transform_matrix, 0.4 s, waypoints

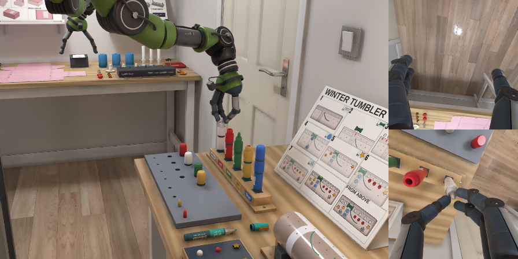R 604 -72 133, -6 12 -99, -37 92 14, 5, tips 0 -13 145, 12 13 147, -12 7 145. L 253 741 238, 0 0 -100, -100 0 0, 126, tips 0 75 145, 12 -74 147, -12 -74 147. Base. Camera 72 -1178 519, 34 88 -33, 93 -36 2
right matrix: -0.926 -0.373 -0.064 0.604 -0.378 0.918 0.122 -0.072 0.013 0.137 -0.990 0.133; gripper: 0.005; thumb: 0.000 -0.013 0.145; index: 0.012 0.013 0.147; middle: -0.012 0.007 0.145
left matrix: 0.000 -1.000 -0.002 0.253 -1.000 0.000 -0.002 0.741 0.002 0.002 -1.000 0.238; gripper: 0.126; thumb: 0.000 0.075 0.145; index: 0.012 -0.074 0.147; middle: -0.012 -0.074 0.147
base: 0.000 0.000 0.000

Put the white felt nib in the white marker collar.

right matrix: -0.926 -0.373 -0.062 0.605 -0.378 0.917 0.123 -0.072 0.011 0.137 -0.990 0.141; gripper: 0.009; thumb: 0.000 -0.014 0.145; index: 0.012 0.014 0.147; middle: -0.012 0.013 0.147
